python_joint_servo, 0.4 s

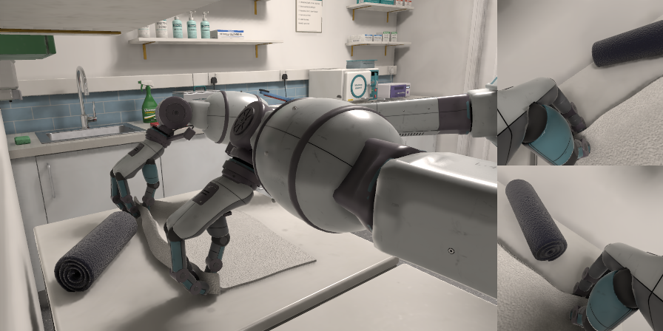R joints 119 12 -69 47 79 -62 -13, 1033 26 877, 1 0 -100, 72 69 1, 3, tips 22 42 152, 32 65 154, 7 67 155. L joints 126 54 -88 111 54 -98 97, 780 295 876, -1 -1 -100, -72 -69 1, 0, tips 23 -44 152, 30 -65 154, 5 -63 154. Torso joints 280. Camera 590 792 1200, 20 -95 -26, -98 -20 -3
right.servo_j([2.078, 0.204, -1.206, 0.812, 1.382, -1.084, -0.233])
right.gripper.move(0.003)
right.move_thumb(0.022, 0.042, 0.152)
right.move_index(0.032, 0.065, 0.154)
right.move_middle(0.007, 0.067, 0.155)
left.servo_j([2.192, 0.945, -1.531, 1.929, 0.944, -1.704, 1.697])
left.gripper.move(0.000)
left.move_thumb(0.023, -0.044, 0.152)
left.move_index(0.030, -0.065, 0.154)
left.move_middle(0.005, -0.063, 0.154)
torso.move(0.280)

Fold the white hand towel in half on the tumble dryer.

right.servo_j([2.081, 0.323, -1.172, 1.008, 1.383, -1.118, -0.160])
right.gripper.move(0.000)
right.move_thumb(0.024, 0.066, 0.144)
right.move_index(0.029, 0.048, 0.147)
right.move_middle(0.007, 0.056, 0.150)
left.servo_j([2.247, 0.929, -1.499, 1.998, 1.008, -1.800, 1.734])
left.move_thumb(0.024, -0.069, 0.143)
left.move_index(0.028, -0.046, 0.146)
left.move_middle(0.006, -0.054, 0.150)
